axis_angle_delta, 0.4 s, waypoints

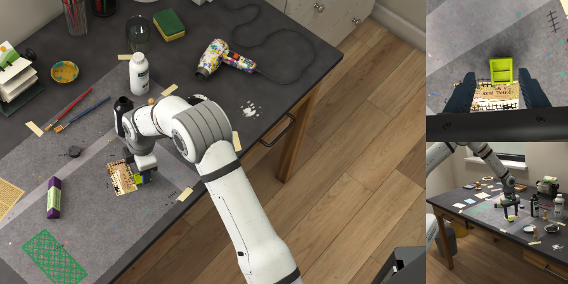R 344 -514 800, 0 0 -100, -32 95 0, 53. Camera 326 415 2415, -9 -53 -84, -100 7 6

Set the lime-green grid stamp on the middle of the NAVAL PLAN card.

position: -0.2 0.4 -1.1; rotation: 0.08 -0.06 -0.99 2.2; gripper: 4.8
